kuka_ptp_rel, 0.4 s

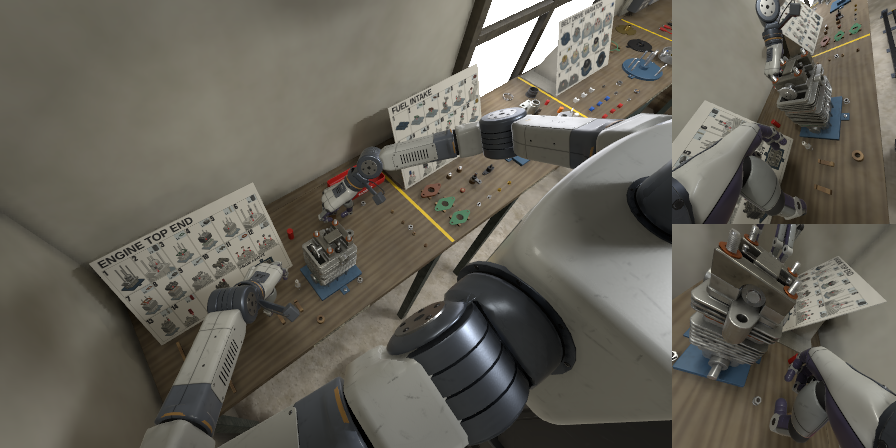R joints 55 16 -89 62 89 -35 -42, 549 20 98, 0 1 -100, 25 97 1, 15, tips 17 26 107, 17 68 108, 6 44 74, -10 40 66, -21 39 59. L joints 20 72 -55 109 72 -29 -19, 417 297 169, 0 0 -100, -67 74 0, 81, tips 15 2 124, 24 -95 125, 6 -95 125, -10 -40 66, -21 -39 59. Torso joints 938. Base. Camera 88 344 950, 44 -31 -84, -58 -82 0

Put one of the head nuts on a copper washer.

R: PTP_REL {A1 -3.58, A2 -3.80, A3 2.36, A4 -8.32, A5 3.07, A6 0.72, A7 -8.37}
R: GRIP(15.0)
L: PTP_REL {A1 0.02, A2 -0.04, A3 -0.01, A4 -0.06, A5 0.05, A6 -0.02, A7 -0.07}
